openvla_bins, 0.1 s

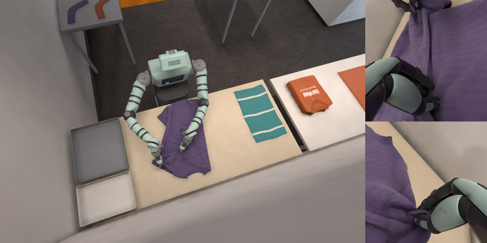R -167 312 1333, -1 41 91, 27 88 -39, 2, tips 13 33 104, 17 48 105, 4 48 105. L -3 219 1428, -3 35 94, 47 -83 32, 11, tips 13 -27 104, 18 -51 105, 3 -51 105. Base. Camera 1430, 3 -34 -94

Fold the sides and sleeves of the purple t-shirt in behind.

126 129 128 128 128 127 1 128 128 128 128 128 128 128 128 128 128 128 128 128 128 128 38 128 128 128 128 128 128 128 128 128 128 128 128
